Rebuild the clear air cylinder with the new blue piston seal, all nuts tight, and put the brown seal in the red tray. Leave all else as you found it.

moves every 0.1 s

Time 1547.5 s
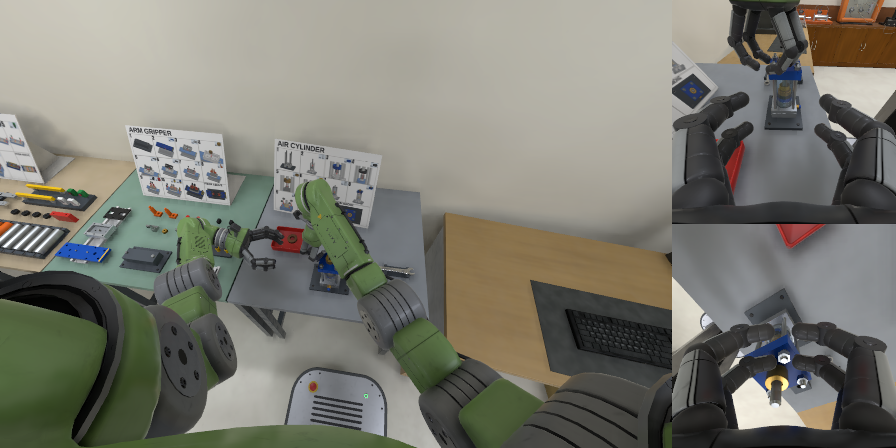C554 R489671350500600500558500581015t518484631i518515630m482516630r482484631e526612282 L454669348595526485485500401073t518544647i518456647m482457647r482544646e428617297

R501499499500498500500
hold
hold
Rt500503500i500497500m500498500r500503500
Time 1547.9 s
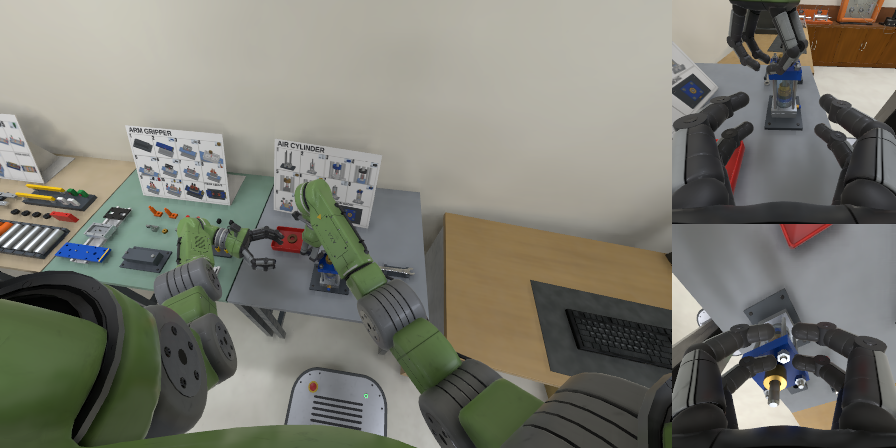C554 R489671350500600500557500582015t518484631i518515630m482516630r482484631e526612282 L454669348595526485485500401073t518544647i518456647m482457647r482544646e428617297

R501499498t500505500i500495500m500495500r500505500
Rt500505500r500505500
Rt500504500i500495500m500495500r500505500
Rt500503500i500495500m500495500r500500499
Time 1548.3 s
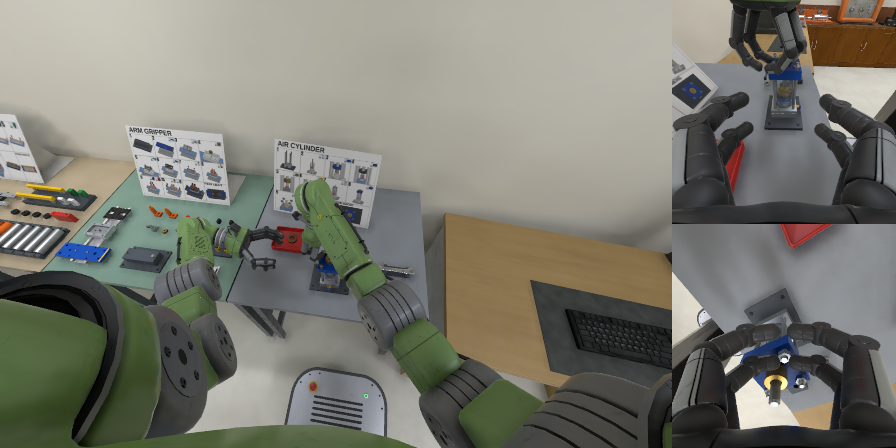C554 R489671350500600500557500582004t518490631i518510630m482512631r482488631e526612282 L454669348595526485485500401073t518544647i518456647m482457647r482544646e428617297

Rt500503500i500495500m500501500r500500499
Rt500504500i500495500m500500499
Rt500504500m500501500
Rt500501499i500497498m500496499r500503499
Rt500501497i500495496m500494497r500505497
Rt500503497i500494496m500493497r500506497
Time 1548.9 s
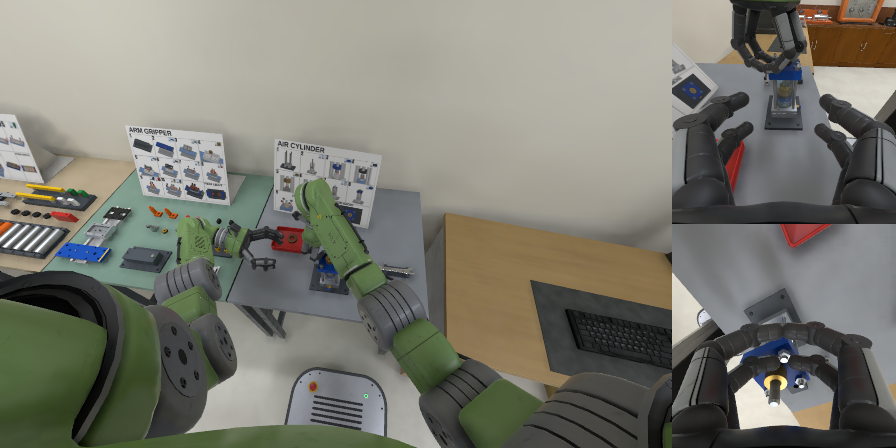C554 R489671350500600500557500582000t518493630i518505630m482511631r482488630e526612282 L454669348595526485485500401073t518544647i518456647m482457647r482544646e428617297

Ri500494497m500493497r500507497
R501500499500503500500i500494497m500492496r500508497
R503500501500519500500t500504498i500493496m500491496r500509496
R505500502500537500500i500492496m500490496
R507500503500547500500t500505497i500492495m500489495r500510495
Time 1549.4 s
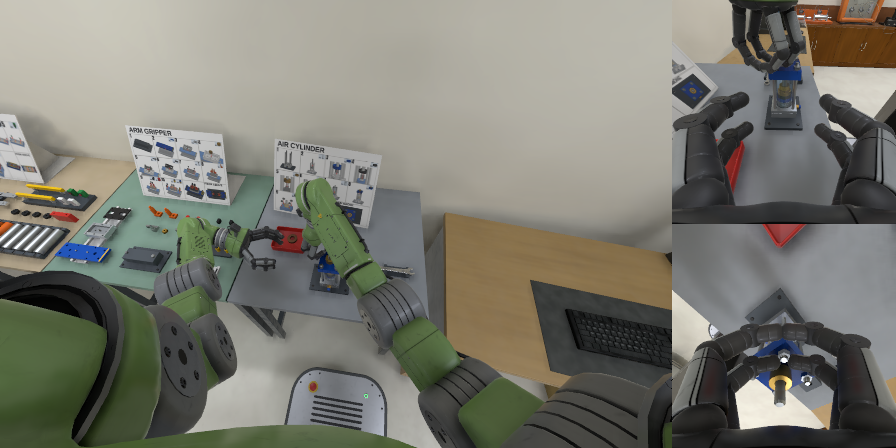C554 R489671351500600500576500565000t518493630i518505630m482511631r482488631e526613283 L454669348595526485485500401073t518544647i518456647m482457647r482544646e428617297

R508500502500549500500t500506497i500491495m500488494r500511495
R508500501501549500500t500506496i500490494m500488493r500512494
R508500500501545500500t500507496m500487493r500513493
R506500499500529500500i500489493m500486492
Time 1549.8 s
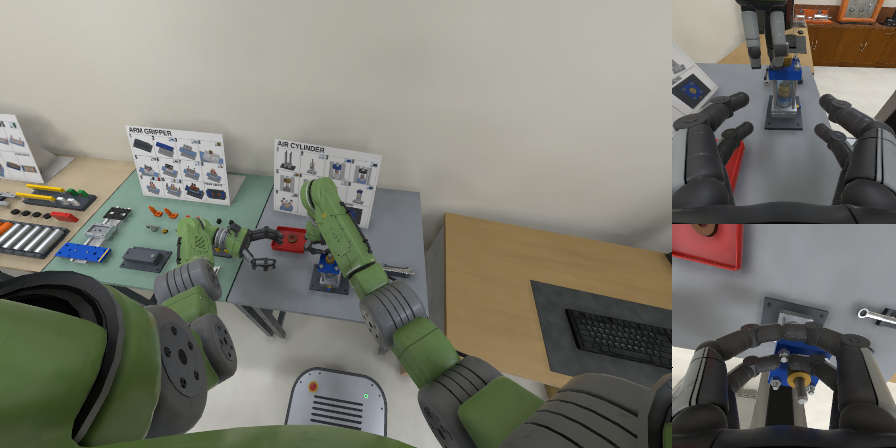C554 R492671351500600500600500502000t518493630i518504630m482511631r482488631e528615283 L454669348595526485485500401073t518544647i518456647m482457647r482544646e428617297

R503500499500512500500t500507495i500488492m500486491r500514491
Rt500508495m500485491r500515491
Ri500487491m500484490r500516490
hold
Rt500504496i500492494m500489493r500512493
Rt500497499i500503499m500497497r500504497
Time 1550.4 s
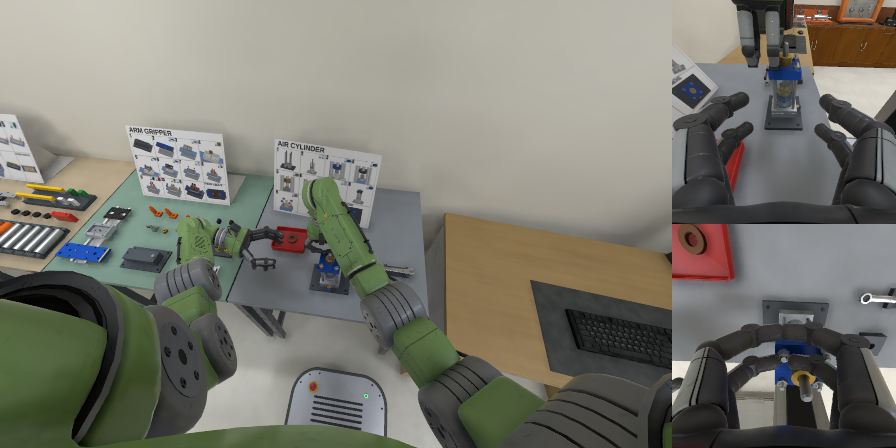C554 R493671351500600500600500492000t518494630i518504630m482511631r482488631e528616283 L454669348595526485485500401073t518544647i518456647m482457647r482544646e428617297

Rt500492501i500510501m500504500r500498500
Rt500492502i500511502m500505500r500497500
Rt500494501m500505500r500496500
hold
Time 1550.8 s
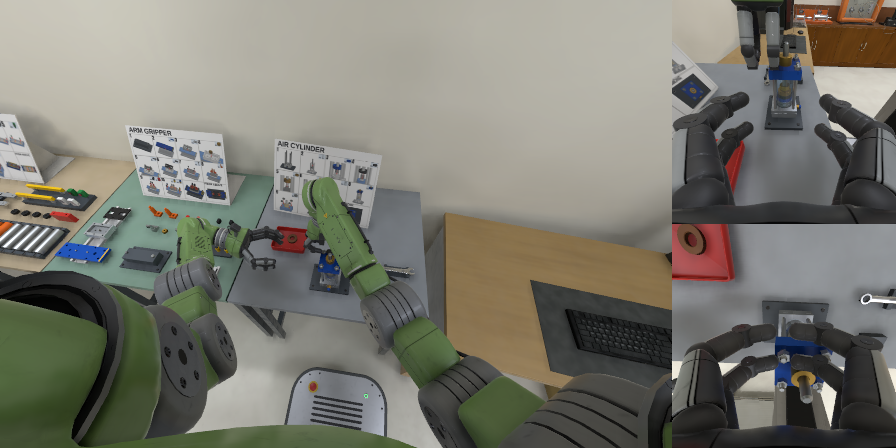C554 R493671351500600500600500492012t518485631i518514631m482515631r482485631e528616283 L454669348595526485485500401073t518544647i518456647m482457647r482544646e428617297

Ri500502500m500501500r500499500
R500499499500496500500
R498499498500480500500
R495499498500463500500
